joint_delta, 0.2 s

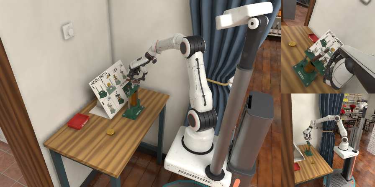R joints 44 22 94 26 64 -104, 581 -316 1082, 1 1 -100, 94 35 1, 2, tips 24 50 154, 25 83 156, 9 64 89, -14 60 80, -31 60 72. Torso joints 582. Base. Camera -30 911 1889, 36 -75 -55, -90 -43 0

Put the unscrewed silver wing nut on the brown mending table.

R504482498484521506498t501507498i501492496m500500500r499500501l501500500 B500500500
